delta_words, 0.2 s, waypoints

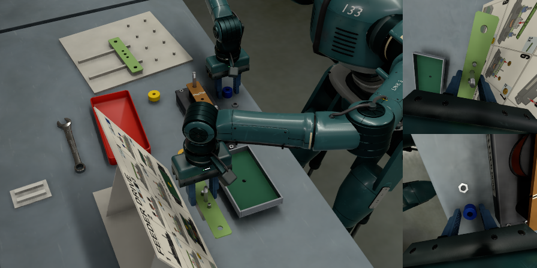R 52 1113 1337, 1 100 0, -93 1 -37, 42. L -16 971 830, 0 100 1, -93 0 -38, 36. Base. Camera 1128, -1 69 72, 100 2 0

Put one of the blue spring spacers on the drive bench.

R up 11 L up 2 tipaway 0 close 10 B500500500
